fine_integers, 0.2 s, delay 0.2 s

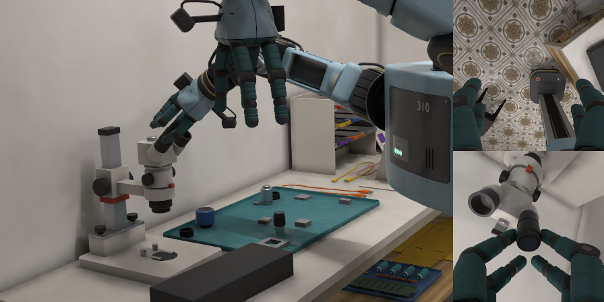R 495 -327 318, 57 -58 -58, 47 81 -35, 23, tips 19 -19 131, 19 20 131, -19 11 129, -19 -10 128. L 495 238 430, 0 0 -100, 0 -100 0, 112, tips 19 66 131, 19 -66 131, -19 -66 131, -19 66 131. Base. Camera 773 1108 567, -27 -94 -20, -96 28 -5
49486,-32730,31774,3931,22464,-6764,2321,1877,-1940,13135,1857,2002,13116,-1857,1102,12871,-1857,-1034,12839,49460,23767,42956,-31414,1,33,11170,1856,6610,13104,1857,-6612,13102,-1857,-6611,13103,-1857,6613,13101,0,0,0

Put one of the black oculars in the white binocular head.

49506,-32733,31740,3927,22468,-6754,3410,1853,-2637,13102,1857,2708,13119,-1857,1883,12918,-1857,-1900,12889,49466,23792,42945,-31402,2,28,11170,1856,6610,13104,1857,-6612,13102,-1857,-6611,13103,-1857,6613,13101,-6,-2,-2
